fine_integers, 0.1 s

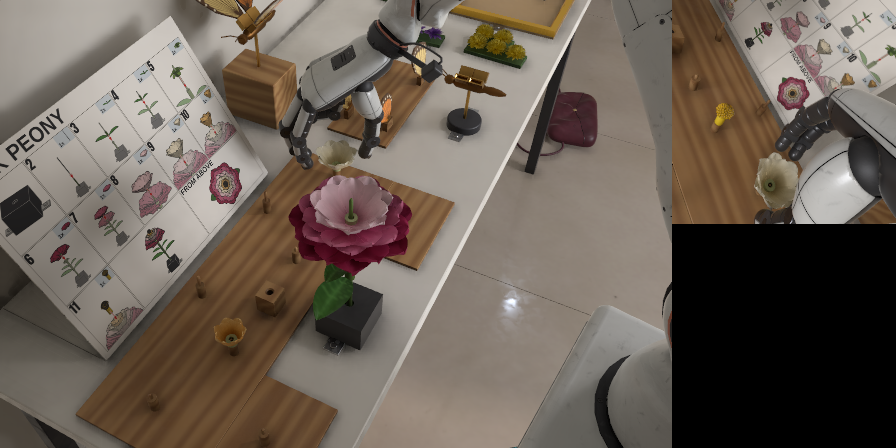R 651 -226 809, 0 0 -100, 72 69 0, 75, tips 21 19 177, 34 116 178, 9 116 178, -14 57 94, -30 55 85. Camera 161 460 1540, 40 -55 -73, -82 -58 0
65145,-22558,80874,-12277,-28870,-37,7547,2150,1896,17674,3359,11581,17808,863,11565,17816,-1413,5694,9388,-3036,5530,8459

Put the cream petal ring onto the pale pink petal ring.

65159,-22556,80919,-12290,-28897,-29,7498,2151,1786,17675,3361,11425,17807,865,11433,17813,-1410,5754,9411,-2986,5542,8483
